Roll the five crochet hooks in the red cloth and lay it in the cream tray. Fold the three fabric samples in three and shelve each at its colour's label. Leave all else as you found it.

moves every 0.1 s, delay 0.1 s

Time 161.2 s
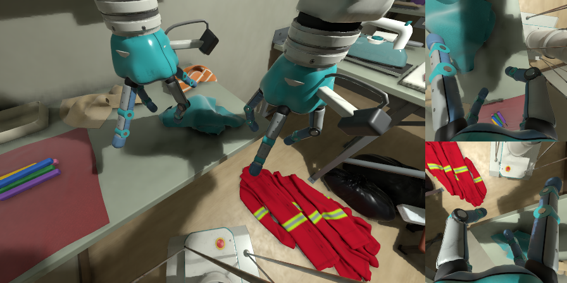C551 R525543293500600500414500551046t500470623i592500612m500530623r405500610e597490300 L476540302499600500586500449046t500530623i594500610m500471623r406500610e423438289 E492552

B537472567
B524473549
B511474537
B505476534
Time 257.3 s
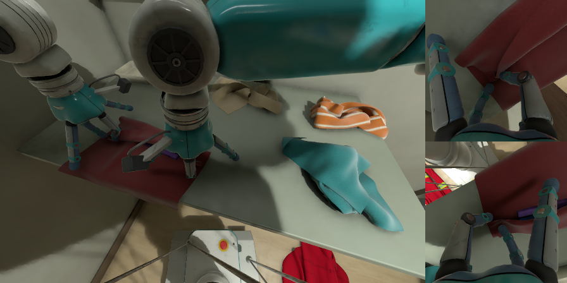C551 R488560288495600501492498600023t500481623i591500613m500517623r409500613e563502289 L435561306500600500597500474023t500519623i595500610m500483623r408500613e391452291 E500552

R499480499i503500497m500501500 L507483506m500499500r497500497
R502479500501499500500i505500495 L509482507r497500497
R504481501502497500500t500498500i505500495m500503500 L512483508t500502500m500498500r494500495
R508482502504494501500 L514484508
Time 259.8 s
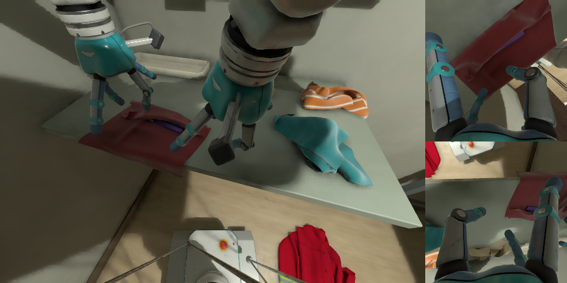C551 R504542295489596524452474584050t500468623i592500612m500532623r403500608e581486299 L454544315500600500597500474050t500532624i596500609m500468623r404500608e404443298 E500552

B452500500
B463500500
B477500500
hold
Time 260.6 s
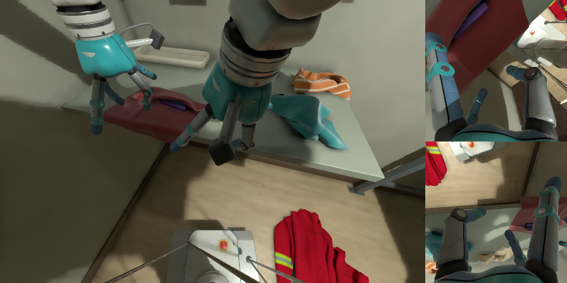C552 R504542295489596524452474584050t500468623i592500612m500532623r403500608e581486296 L455545315500600500597500474050t500532624i596500609m500468623r404500608e404443295 E500552

hold
R500499500 L500499500 B500500500
L501499499499498500500
L504499498498492498500
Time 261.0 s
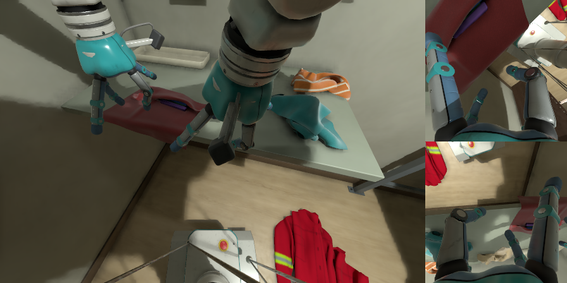C552 R504542295489596524452474584050t500468623i592500612m500532623r403500608e581486296 L455545315500600500597500474050t500532624i596500609m500468623r404500608e404443295 E500552

L508499498494482496500e495510500
L512499498490471494500e490517499
L517497498485461492500e490521499
L521494498480454490500e486526498
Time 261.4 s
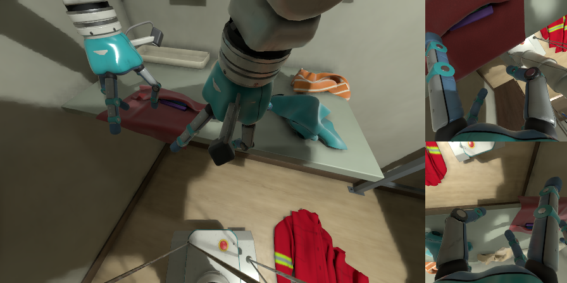C552 R504543295489596524452474584050t500468623i592500612m500532623r403500608e581486296 L459545314509599490599492508050t500532624i596500609m500468623r404500608e402447295 E500552

L523489500475448490500e486530496
L522484503469445489500e483533493
L520477509464444488500e484533492
L515472515460446487500e483533489
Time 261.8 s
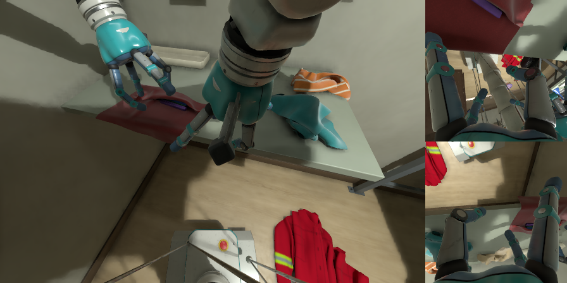C552 R504542295489596524452474584050t500468623i592500612m500532623r403500608e581486296 L470539315541586470561499579050t500532624i596500609m500468623r404500608e396460293 E500552

L509468520458451486500e483531487
L500467524458457485500e484529486
L493467527460463485500e486527485
L487470526465470485500
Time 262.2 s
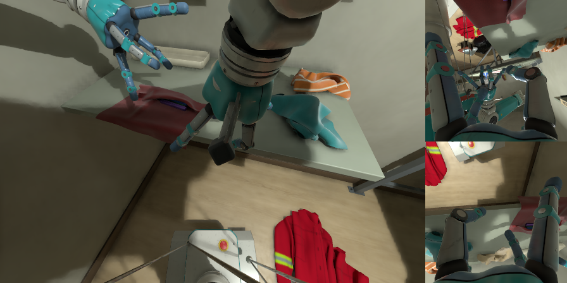C552 R504542295489596524452474584050t500468623i592500612m500532623r403500608e581486296 L473525325580552469502549587050t500532624i596500609m500468623r404500608e389473288 E500552

L484475522471477486500
L486482517479484489500e493513491
L491488510488491493500
L496494503495496497500
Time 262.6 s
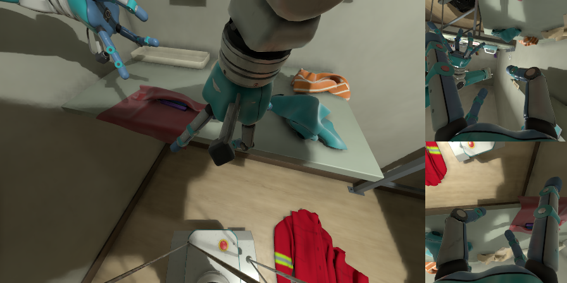C551 R504543295489596524452474584050t500468623i592500612m500532623r403500608e581486296 L467516334595525481491579560050t500532624i596500609m500468623r404500608e384480283 E500552

hold
hold
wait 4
L501499499
hold
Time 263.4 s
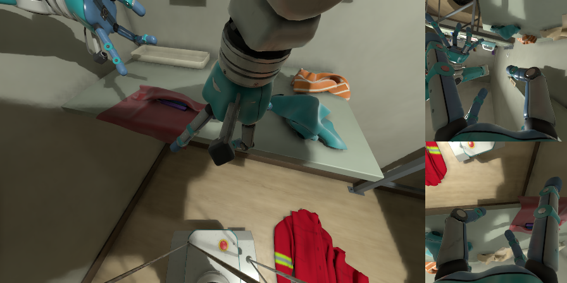C551 R504543295489596524452474584050t500468623i592500612m500532623r403500608e581486296 L467515335596524482491581558050t500532624i596500609m500468623r404500608e384481282 E500552

L500498499
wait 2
L503497499498499498500
L508496499496496496500
L514494500492493493500
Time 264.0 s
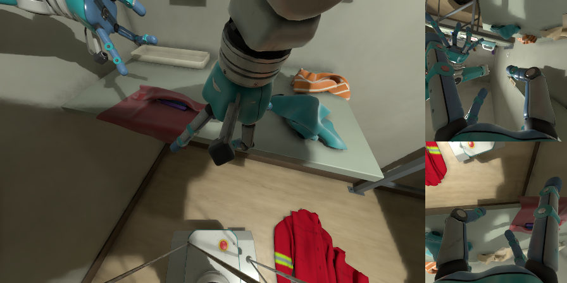C551 R504543295489596524452474584050t500468623i592500612m500532623r403500608e581486296 L467515335596522483491582557050t500532624i596500609m500468623r404500608e384481282 E500552

L519491502488490490500e502519494
L522489503484487486500e503526491
L521487505479485483500e503529487
L518485507474483481500e503532484
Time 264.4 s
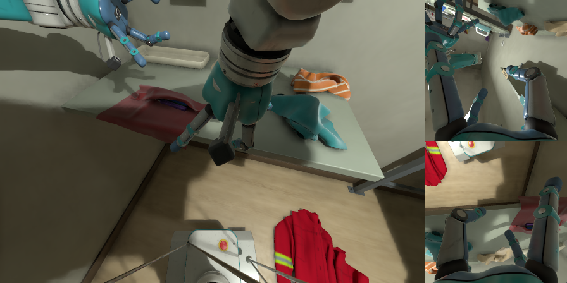C551 R504542295489596524452474584050t500468623i592500612m500532623r403500608e581486296 L475512336600506494497591541050t500532624i596500609m500468623r404500608e385489280 E500552

L513484510469481479500e504536479
L504485513464480476500e504539474
L494489515460480473500e505540470
L484496515456481471500e507540465
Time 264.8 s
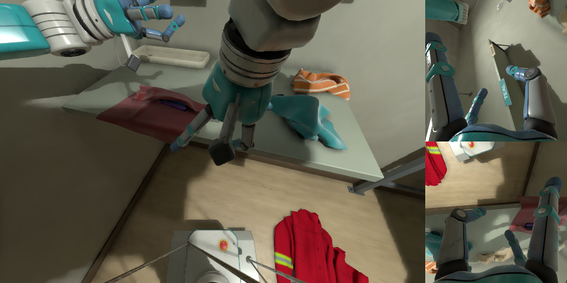C551 R504543295489596524452474584050t500468623i592500612m500532623r403500608e581486296 L480505342594479526522597499050t500532624i596500609m500468623r404500608e386504271 E500552

L474503514453483469500e509539460
L466511510452484468500e510538456
L459520504452485467500
L455528496453486465500
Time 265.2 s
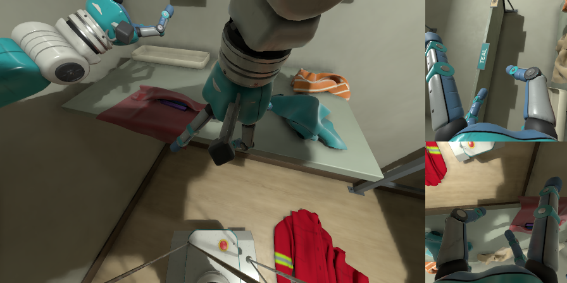C551 R504543295489596524452474584050t500468623i592500612m500532623r403500608e581486296 L469507349570474567567558453050t500532624i596500609m500468623r404500608e389520255 E500552

L455533487454487465500
L456535478456488466500
L459534470460490468500
L463532464464491470500
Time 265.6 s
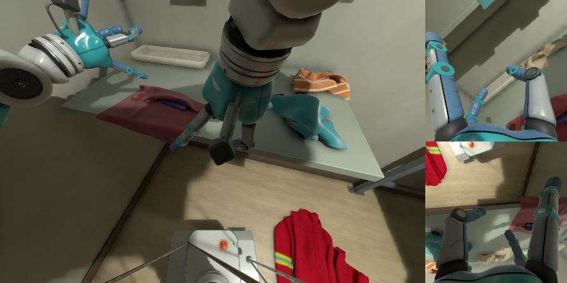C551 R504542295489596524452474584050t500468623i592500612m500532623r403500608e581486296 L449522345546500589587479455050t500532624i596500609m500468623r404500608e395532232 E500552

L468528461468491472500e516508452
L473524459471492475500e518505456
L478519460475493478500e515502461
L482514463480494482500e512500467
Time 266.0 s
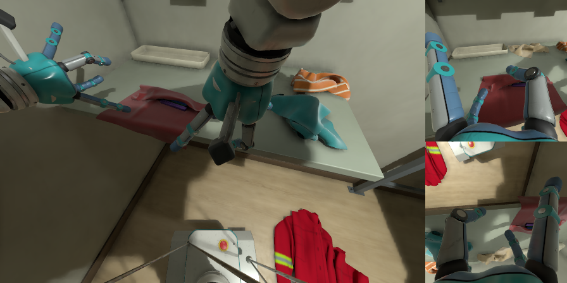C551 R504542295489596524452474584050t500468623i592500612m500532623r403500608e581486296 L434536328540526588570429489050t500532624i596500609m500468623r404500608e401535211 E500552

L486510468484495486500e510498473
L490506474487496489500e508498479
L494503481491498492500e505498486
L497501489495499496500
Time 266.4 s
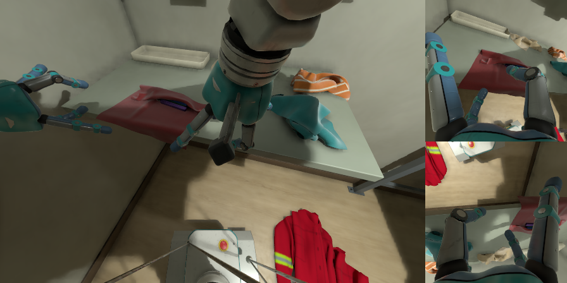C551 R504542295489596524452474584050t500468623i592500612m500532623r403500608e581486296 L428541314541539582551415514050t500532624i596500609m500468623r404500608e405535199 E500552

hold
hold
hold
hold
hold
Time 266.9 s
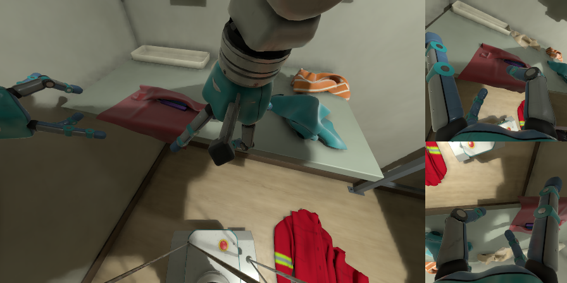C551 R504543295489596524452474584050t500468623i592500612m500532623r403500608e581487296 L427542311542541581548414518050t500532624i596500609m500468623r404500608e406534197 E500552

L499498500
hold
hold
hold
R499500497502497500500 L499501501500499498500
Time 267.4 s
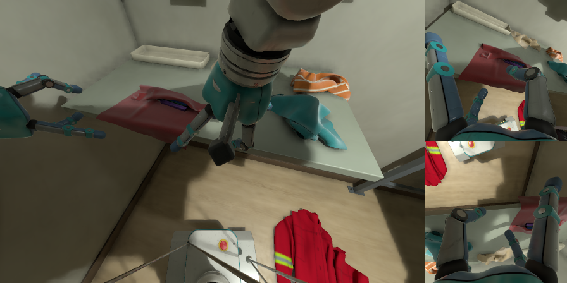C551 R504543295489596524452474584050t500468623i592500612m500532623r403500608e581487296 L427542311542541581548414518050t500532624i596500609m500468623r404500608e406534197 E500552

R497502494505493499500 L497503501499498497500
R495504491508490498500 L495506501499496497500
R494506490510487498500 L494508501499495496500
R494507490511486498500 L494509501499495495500
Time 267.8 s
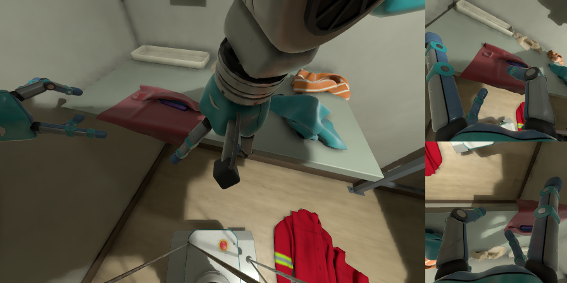C551 R502544292488594531442468575050t500468623i592500612m500532623r403500608e579487296 L425545312540540582544413521050t500532624i596500609m500468623r404500608e407535196 E500552

R493507491511486497500 L494510501499496495500
R493508492512487496500 L494510502499496496500
R493509493512487496500 L494509502499495496500
R494509495511487496500 L495508502499495496500
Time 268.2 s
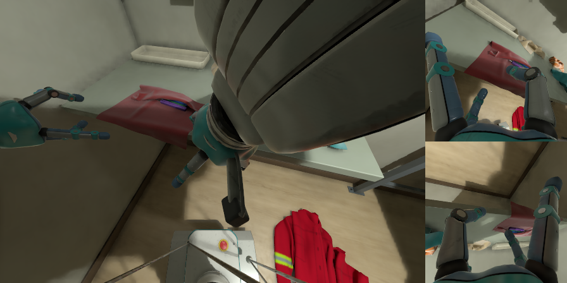C551 R499548289484588544427460555050t500468623i592500612m500532623r403500608e573488296 L423549313537539584536410525050t500532624i596500609m500468623r404500608e409535196 E500552

R494510497512487495500 L495508502500496496500
R493510498512488495500 L495508503500496496500
R493511499512489494500e479500499 L495509503500496496500
R493511500513489494500 L496509503500496496500
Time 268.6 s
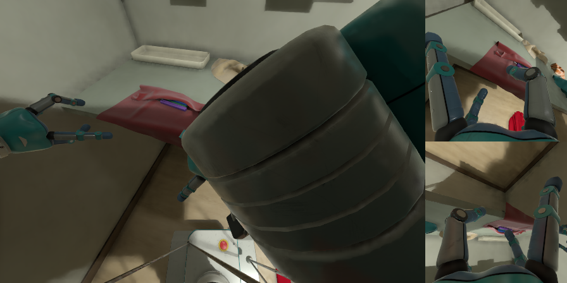C551 R497553288481581556415458532050t500468623i592500612m500532623r403500608e566489296 L420554314534537587528408528050t500532624i596500609m500468623r404500608e412536196 E500552

R491511501513489494500 L496508503500496496500m500501500
R491511502513489493500 L496508503499497497500
R491512504513490493500 L496507504500497497500t500499500
R491512505513490493500 L497507504500497496500
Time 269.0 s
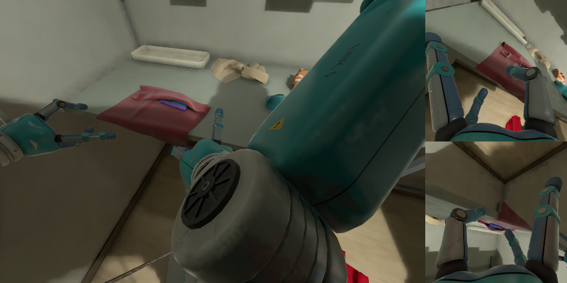C551 R493559289478570568408462509050t500468623i592500612m500532623r403500608e556490294 L418558316532536588522407530050t500532624i596500609m500469623r404500608e413536197 E500552

R491513506513491492500 L497508504500496496500
R490514507513492491500 L497508505500496497500
R490514507513492491500 L496508505500497497500t500499500m500501500
R489514508514492492500 L497507505501497497500
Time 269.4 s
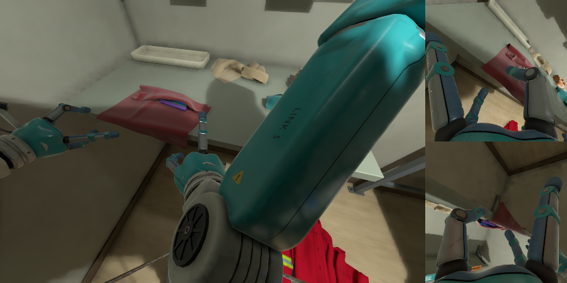C551 R488565292476559578404474490050t500468623i592500612m500532623r403500608e547493291 L417562318529534590515406530049t500531624i596500609m500469623r404500608e415537199 E500552

R490514508513493492500e485513487 L498507504501497498500
R494508504507496495500e504519490 L499504502
R498502501502498498500e521524494 L500500501500500499500
Re528526493 L500498500
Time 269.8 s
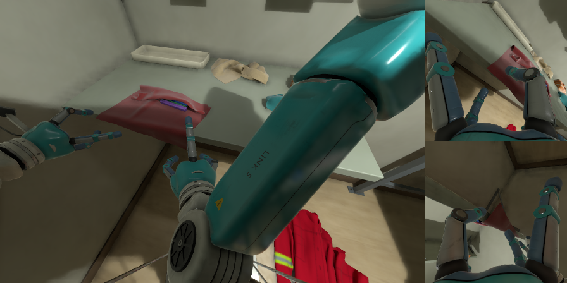C551 R485570295475549583403485479050t500468623i592500612m500532623r403500608e543499286 L416565319527532591512405530047t500530624i596500609m500470623r404500608e416538200 E500552

Re528527490
Re526526486
Re524526483
Re523526480
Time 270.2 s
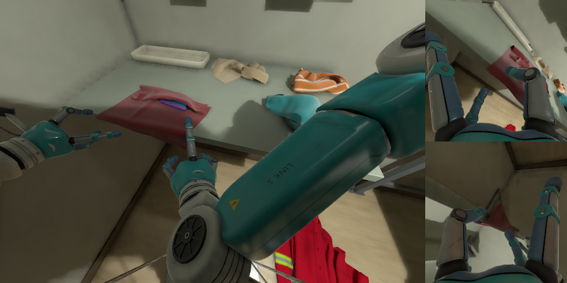C551 R485570295474549583403486479050t500468623i592500612m500532623r403500608e554510282 L416565319527532591511405530047t500530624i596500609m500470623r404500608e415538200 E500552

R500500501502500500500e517524480 L500499500m500501500
R495506506507497496500e501514486 L499503502500499499500
R491512510511495493500 L499506505500498498500
R491511510511495493500 L499506505501498498500
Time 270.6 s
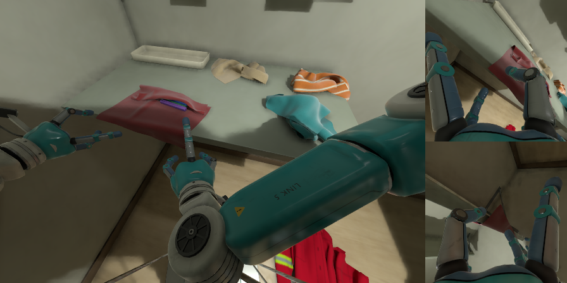C551 R483572297474544586403491475050t500468623i592500612m500532623r403500608e560519274 L416566320527532591510405530046t500530624i596500609m500470623r404500608e415538201 E500552

R494507507508497495500 L500503503
R497503503504499497500 L500500501500499499500
hold
R500499500500500500500
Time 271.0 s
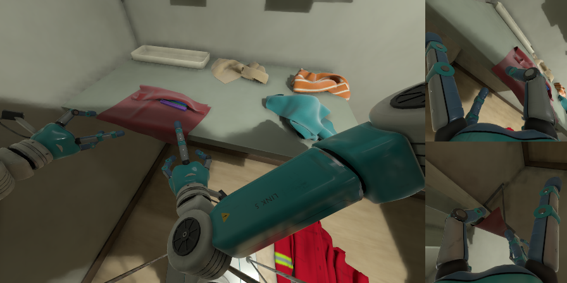C551 R481575300474537589404500472050t500468623i592500612m500532623r403500608e555520272 L416568321526531592507405530046t500530624i596500609m500471623r404500608e416538202 E500552

hold
Lt500501500m500498500
R500499501 L501497500
R499500502 L502496501t500504500m500495500
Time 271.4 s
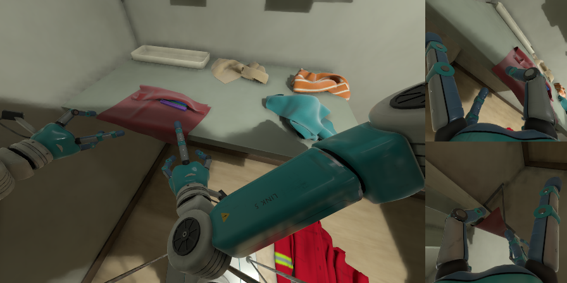C551 R481575300474538589404500471050t500468623i592500612m500532623r403500608e555520272 L416568321525531592507405530047t500530624i596500609m500470623r404500608e416538202 E500552

R499500504 L502496502
R499501505 L502495503t500504500m500496500
R499502506 L503494504t500505500m500495500
R499502506 L504494504
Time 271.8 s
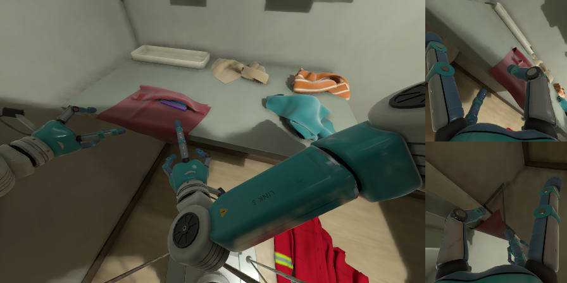C551 R481577302474538589404500471050t500468623i592500612m500532623r403500608e555520272 L417566323526531592507405530055t500534624i596500609m500466623r404500608e417538203 E500552

R499501506 L503495505t500506500m500494500
R498501506 L503494505t500503500m500496500
R497501507 L503494505t500504500m500496500
R497501507 L503494505
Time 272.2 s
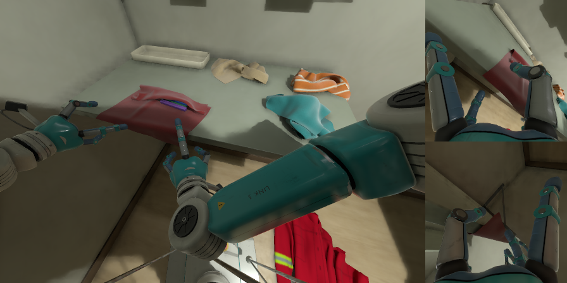C551 R480578305474538589404500472050t500468623i592500612m500532623r403500608e554520272 L418565325526531592507405530066t500540624i596500609m500460623r404500608e418539205 E500552

R496500507 L502495506
R496500507 L502496506
R496499507 L502497506
R496499506 L502496505
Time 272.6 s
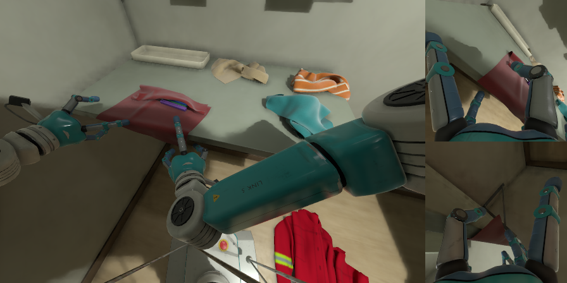C551 R478579308474538589404500472050t500468623i592500612m500532623r403500608e552519272 L419563327526531592507405530069t500542624i596500609m500459623r404500608e419539207 E500552

R496499505 L502497504
R497499503 L501498503
hold
R500498500
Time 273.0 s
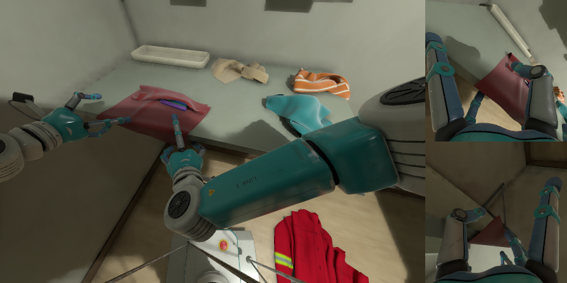C551 R477579310474538589404500472050t500468623i592500612m500532623r403500608e551519272 L420563329526531592507405530070t500542624i596500609m500459623r404500608e420540209 E500552

hold
hold
R500498500t500501500m500499500 L500497499t500495500m500504500
Rt500507498i503500497m500490497r501500501 L500496499t500493499i499500500m500510499r501500501
R499498500t500503500i504500496m500497500 L500495499t500483496i497500502m500524494r505500504
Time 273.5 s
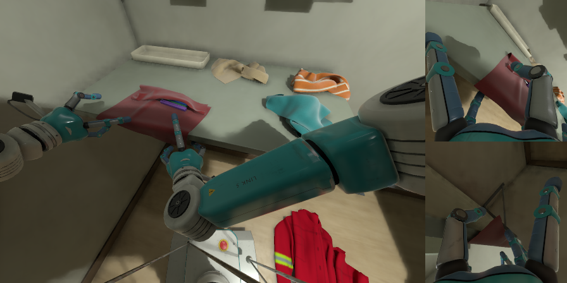C551 R477579310474538589404500471049t500469623i592500612m500532623r403500608e551519272 L420562329526531592507405530067t500540624i596500609m500460623r404500608e420540209 E500552

Rt500505500m500496500 L500495498t500481494i495500504m500529491
Rt500503501m500498501 L500494498t500477491i495500504m500538483r505500504
R500498499t500504501m500496501 L500491497t500485493i495500504m500538482r505500504
R500498499t500505500m500496500r500500499 L500489497t500492496i495500504m500538481r505500504
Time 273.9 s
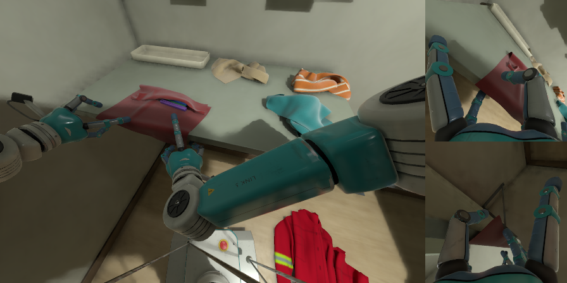C552 R477579310474538589404500471038t500475623i592500612m500526623r404500609e551519271 L420563328526532591507405531040t500517617i591500612m500464624r408500612e420540209 E500552

R500498499t500505500m500492500 L499488497t500500501i494500504m500537482r506500504
Rt500506500m500495500 L500487497i494500504m500538481r506500504
Rt500505500m500492500 L500486498i494500504m500537482r506500504
R500497499t500505500m500495500 L500487498t500499499i494500503m500539480r506500503
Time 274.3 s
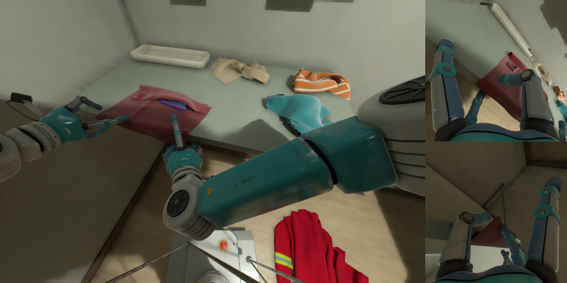C552 R476579310474538589404500471026t500481623i592500612m500520623r407500611e551519271 L420563328526532591508405531038t500514616i585500617m500463624r415500617e420540208 E500552

Rt500505500m500494500 L500488498t500500499i494500503m500538481r506500503
Rt500505500m500495500 L500490498t500499499i494500503m500539480r506500503
R500498499t500505500m500495500 Lt500498499i494500503m500542477r506500503
Rt500504499m500495499 L500490498t500497499m500542476
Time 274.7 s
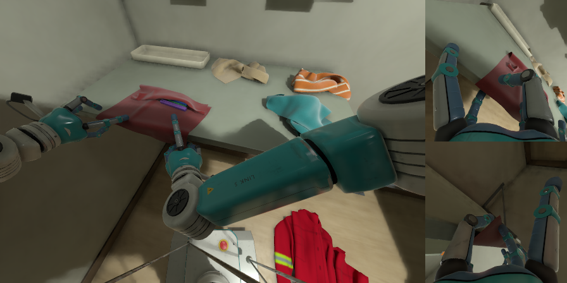C552 R476579311474538589404500471014t500486623i592500612m500514623r407500612e551519271 L420563328525532591507405531037t500514615i579500620m500464624r421500620e420540208 E500552

Rt500513493i502500498m500482489r498500498
Rt500522485i499500500m500469477r501500500 Lm500541476
Rt500523483i497500502m500469473r503500502
Rt500519486i496500503m500473477r504500503
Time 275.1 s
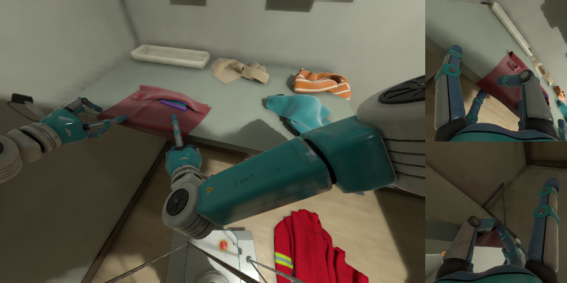C552 R476579311474538589404500471000t500494620i590500614m500506620r410500614e550519271 L420564328526532591508405531032t500511614i575500622m500465624r425500622e420540208 E500552

Ri497500502m500473477r503500502
Rt500519485m500471474 Lt500503502i497500501m500536480r503500501
Rt500520484m500469471r501500500 Li499500501r501500500
Ri501500499m500468470 Lt500501500i499500500m500539477
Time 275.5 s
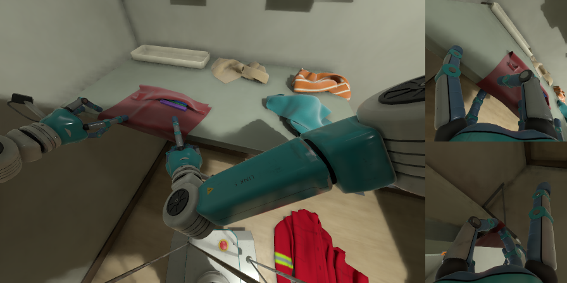C552 R476579311474538589404500471000t500495620i583500619m500507621r416500618e550519271 L420564328526532591508405531033t500512615i574500623m500465624r426500623e420540208 E500552

Rt500520483 Lt500498498i501500499m500540476r499500500
hold
Ri503500498 Li502500499r499500500
Lt500500501
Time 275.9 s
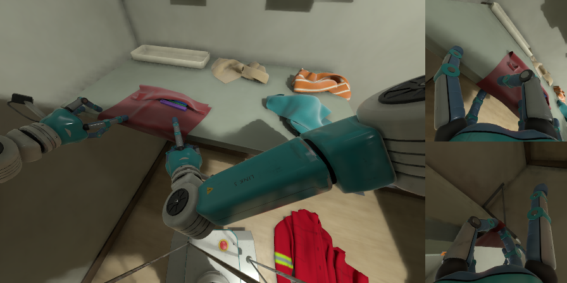C552 R476579311474538589404500471000t500495620i581500620m500507621r419500620e550519271 L420563328525532591508405531029t500511614i574500622m500469623r425500622e420540208 E500552

Lt500490496i501500500m500525485
Rt500520484 Lt500488496m500507502
Lt500487494m500503506
Lt500484492m500507502
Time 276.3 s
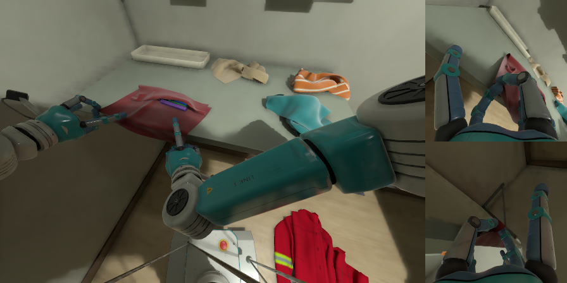C551 R476579311474538589404500472000t500495619i582500620m500507621r419500620e550519271 L419561328525531592507405530000t500510617i575500622m500504605r425500622e420540208 E500552

Lt500481489m500510499
Lt500479488m500511497
Lt500477486m500512495
Lt500476484m500513493
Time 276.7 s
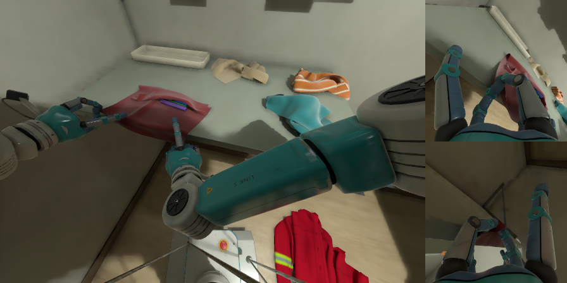C551 R476579311474538589404500472000t500495619i582500620m500507621r419500620e550519271 L419561328526531592507405530000t500508620i575500622m500507608r425500622e420540208 E500552

Lt500475482m500514491
Lt500474481m500516489
Lt500473480m500516488
R500498499 Lt500472479m500517487
R499496498500499499500 L500498500m500514490
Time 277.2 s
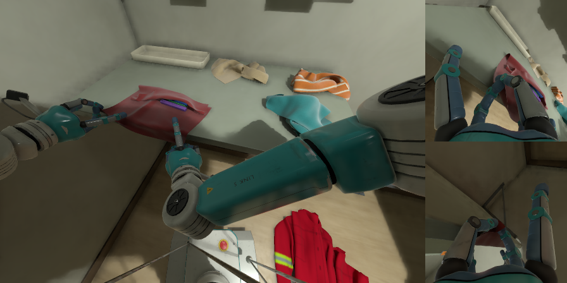C551 R476579311474538589404500471000t500495619i582500619m500507621r419500620e550519271 L419561328526531592507405530000t500507622i575500622m500510609r425500622e420540208 E500552

R499492496500499497500 L500497500t500472478
R498489494501499494500 L500496500499500501500m500515489
R496486493501498492500 L501495500t500470476
R496485493501498491500e495491508 L501495501498500501500t500469476
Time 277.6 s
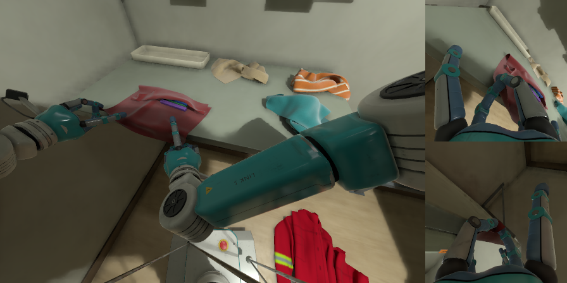C551 R476577309474538589405505470000t500495619i582500619m500507621r419500620e550518272 L419561328525531591508405530000t500509624i575500622m500511609r425500622e420540209 E500552

R497484494501498491500 L500495501
R498484496501498491500 L500495502498500500500
R499484499501498490500 L500494502
R500484500500498490500 L501494502498500500500t500467474m500514488
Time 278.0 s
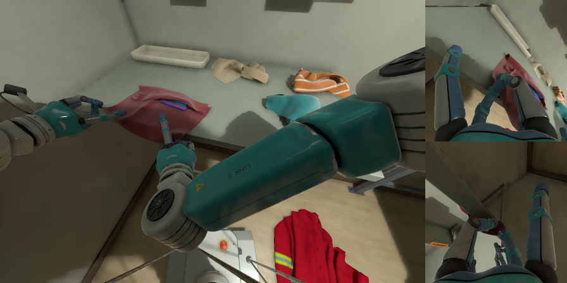C551 R474570307477540588407518467000t500495619i582500619m500507621r419500620e548514276 L420559329525534591509406533000t500510625i575500622m500512609r425500622e422540210 E500552

R499483501500497490500 L501494502498501501500
R499482500501497491500 L501494502m500515488
R499482500501497491500 L501494502499501501500
R499482500500497490500 L501494502498501500500m500515487
